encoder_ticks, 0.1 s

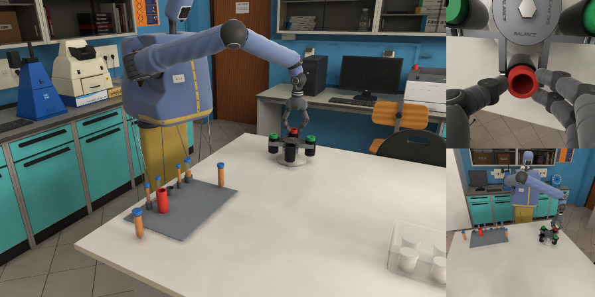R joints 110 -18 -111 84 -65 22 -22, 616 371 1050, -2 -1 -100, -82 -57 2, 32, tips 0 -27 176, 15 28 178, -15 26 177. Torso joints 791. Base. Camera 1724 -1063 1666, -71 59 -38, 65 76 -2
3296,1849,784,3005,1309,2302,1801,32,0,-27,176,15,28,178,-15,26,177,791,0,0,2048

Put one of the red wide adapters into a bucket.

3294,1849,783,3007,1310,2299,1802,17,0,-11,171,15,13,174,-15,15,174,791,0,0,2048
